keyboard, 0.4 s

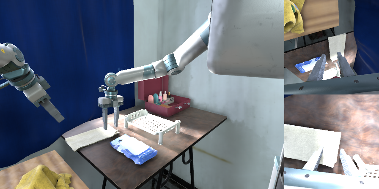R -173 426 868, -5 100 -5, 75 7 66, 56. L -319 250 599, 19 84 51, -69 -26 68, 39. Base. Camera 461, 0 27 96, 100 -1 0

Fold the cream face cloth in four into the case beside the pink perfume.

R> f5 w1 L> d1
